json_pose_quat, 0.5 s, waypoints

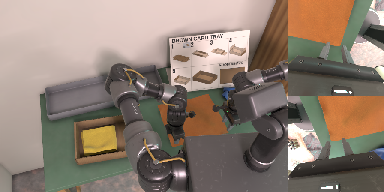R 445 -119 53, -1 3 -100, 98 20 0, 38. L 390 140 52, 1 -3 -100, -98 -21 -1, 38. Base. Camera -242 295 1203, 61 -2 -79, -6 -100 -2
{"right": {"position": [0.445, -0.119, 0.053], "rotation": [0.012, -0.631, -0.776, -0.011], "gripper": 0.038}, "left": {"position": [0.390, 0.140, 0.052], "rotation": [0.008, 0.778, -0.629, 0.015], "gripper": 0.038}, "base": [0.000, 0.000, 0.000]}

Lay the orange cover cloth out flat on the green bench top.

{"right": {"position": [0.441, -0.119, 0.037], "rotation": [0.017, -0.630, -0.776, -0.014], "gripper": 0.041}, "left": {"position": [0.386, 0.140, 0.038], "rotation": [0.009, 0.778, -0.628, 0.013], "gripper": 0.041}}
